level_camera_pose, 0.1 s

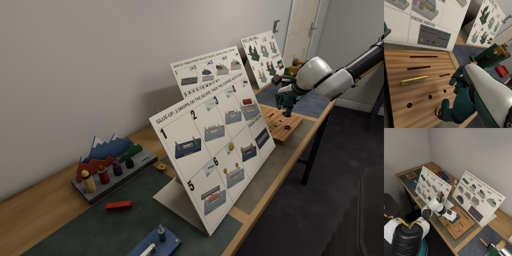R 334 391 730, -2 100 2, -4 -2 100, 20, tips 17 23 106, 17 71 107, 7 43 74, -10 40 66, -22 39 60. Base. Camera 1345, -2 52 85, 100 4 0
R583598433498600502496498600020t500500500i500500500m500500500r500500500l500500500 B500500500

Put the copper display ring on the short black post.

R588603427500600500502500600019m500501499
